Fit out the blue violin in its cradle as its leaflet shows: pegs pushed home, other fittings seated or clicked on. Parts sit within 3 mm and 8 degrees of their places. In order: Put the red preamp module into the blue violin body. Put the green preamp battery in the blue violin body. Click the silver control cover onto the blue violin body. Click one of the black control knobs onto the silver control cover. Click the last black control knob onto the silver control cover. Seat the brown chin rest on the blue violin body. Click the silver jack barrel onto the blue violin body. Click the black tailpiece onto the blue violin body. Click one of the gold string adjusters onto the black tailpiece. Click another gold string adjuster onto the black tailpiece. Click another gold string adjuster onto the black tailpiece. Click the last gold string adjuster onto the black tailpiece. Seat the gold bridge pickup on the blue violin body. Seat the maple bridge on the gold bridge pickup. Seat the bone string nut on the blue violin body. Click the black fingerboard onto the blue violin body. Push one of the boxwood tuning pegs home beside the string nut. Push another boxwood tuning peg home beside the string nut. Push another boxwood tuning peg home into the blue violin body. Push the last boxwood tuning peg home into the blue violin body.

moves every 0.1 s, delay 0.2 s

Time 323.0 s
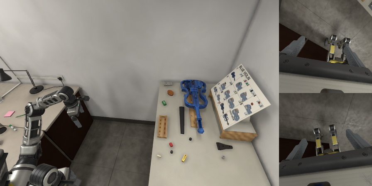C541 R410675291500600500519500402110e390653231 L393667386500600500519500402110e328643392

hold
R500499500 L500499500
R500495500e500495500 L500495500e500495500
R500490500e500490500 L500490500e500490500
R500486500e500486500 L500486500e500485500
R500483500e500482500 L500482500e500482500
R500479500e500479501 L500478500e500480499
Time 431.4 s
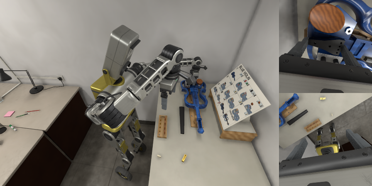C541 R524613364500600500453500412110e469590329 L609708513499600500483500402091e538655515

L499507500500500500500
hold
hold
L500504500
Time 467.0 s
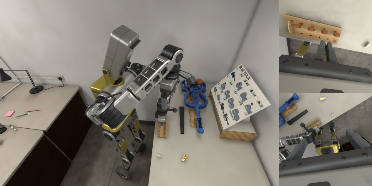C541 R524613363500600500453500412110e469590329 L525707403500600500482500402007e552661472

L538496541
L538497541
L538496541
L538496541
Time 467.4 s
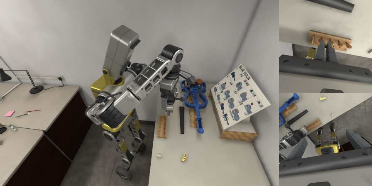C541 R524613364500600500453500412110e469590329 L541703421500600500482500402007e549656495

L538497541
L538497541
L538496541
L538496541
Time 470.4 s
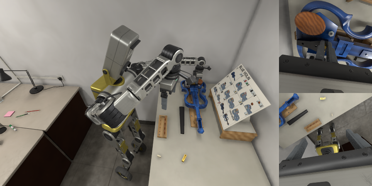C541 R524613364500600500453500412110e469590329 L613703503500600499483499402007e542646513

L500505500
L500504500
L500504500
L500505500
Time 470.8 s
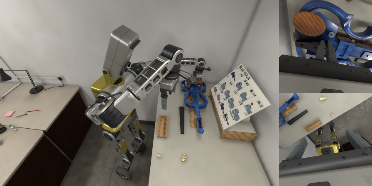C541 R524613364500600500453500412110e469590329 L613706503500600500483499402007e542647512

L500506500
L500507500
hold
hold
L500504500
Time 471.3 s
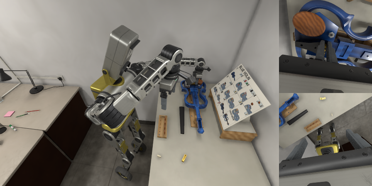C541 R523613363500600500453500412110e469590329 L613706503500600499483499402007e542647512

L500502500500500501515
L500502500500500501509
L500501500500500500500
hold
L500498500
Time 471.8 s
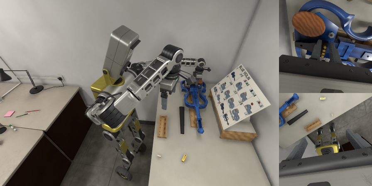C541 R524613364500600500453500412110e469590329 L613706503499600500483499402016e542648512

L500492500
L499485498500501500500
L495483489500504500500
L490486477499508501514
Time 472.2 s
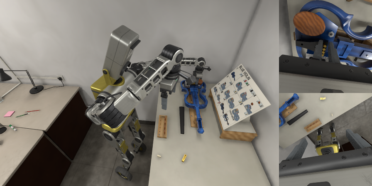C541 R524613364500600500453500412110e469590329 L613703503499600499482499402016e542646513

L485491463498514501500e498496504
L481494452498518501500e499497502
L478495446498520501500e501501498
L477496444497521501500e504503494
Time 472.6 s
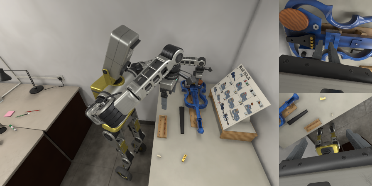C541 R524612364500600500453500412110e469590329 L607698487498600498463497407016e540645514

L477496445497521502500e506503490
L477495445497520501500e509503486
L478495444496520501500e510503483
L477497445496521501500
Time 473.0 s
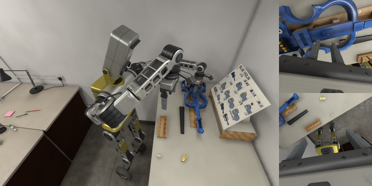C541 R524613364500600500453500412110e469590329 L597696462496600495436494424030e543646510

L477499445497521500500
L478500445497520500500
L478502445496520500500
L477503445496521500500
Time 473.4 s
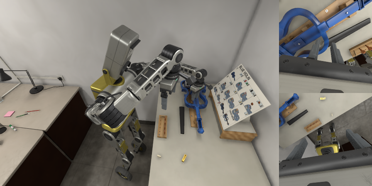C541 R524613364500600500453500412110e469590329 L588695438494599492415490448030e549649500

L477506445496521500500e510504465
L478507446496520500500
L478509446496520499500
L478511446495520499500
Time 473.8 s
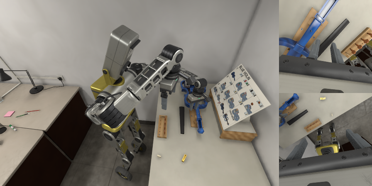C541 R524613364500600500453500412110e469590329 L579697416491599489404488474030e552651489

L478513447495519499500
L478514447495519498500
L478515447495520498500
L478515447496520498500
